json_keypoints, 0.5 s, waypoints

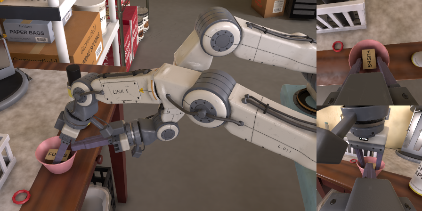R 918 -9 815, 95 30 -12, 30 -95 0, 0. L 962 0 789, 44 0 -90, 0 -100 0, 49. Camera 609 671 1502, 10 -78 -61, -99 -12 -1
{"right": {"points": [804.4, -45.0, 829.1, 914.8, 0.7, 814.7, 920.9, -18.4, 814.6]}, "left": {"points": [909.2, -0.5, 896.5, 961.7, -34.5, 788.6, 961.7, 34.1, 788.8]}}

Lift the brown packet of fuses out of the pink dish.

{"right": {"points": [804.2, -45.0, 828.8, 914.7, 0.8, 814.4, 920.7, -18.3, 814.3]}, "left": {"points": [910.4, 0.2, 892.6, 963.2, -11.0, 784.8, 963.2, 11.9, 784.8]}}
